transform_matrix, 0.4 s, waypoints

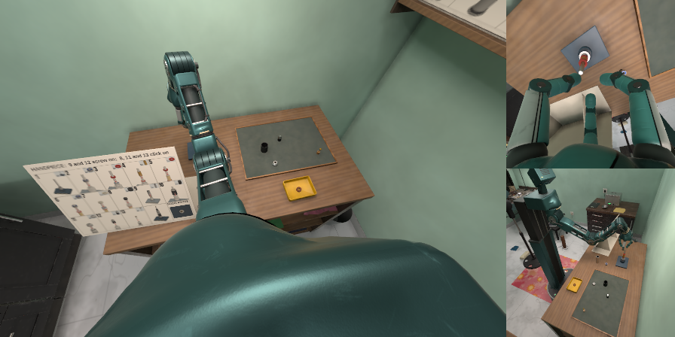R 651 15 1026, 1 0 -100, -93 -37 -1, 35, tips 0 -26 152, 22 13 152, -22 13 153. Base. Camera 98 -24 1493, 48 -19 -86, -36 -93 0
matrix: 0.369 -0.929 0.008 0.651 -0.929 -0.369 0.004 0.015 -0.001 -0.009 -1.000 1.026; gripper: 0.035; thumb: 0.000 -0.026 0.152; index: 0.022 0.013 0.152; middle: -0.022 0.013 0.153
base: 0.000 0.000 0.000

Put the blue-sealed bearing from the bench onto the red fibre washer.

matrix: 0.369 -0.929 0.003 0.544 -0.929 -0.369 0.004 -0.033 -0.003 -0.005 -1.000 0.919; index: 0.022 0.012 0.152; middle: -0.022 0.012 0.153
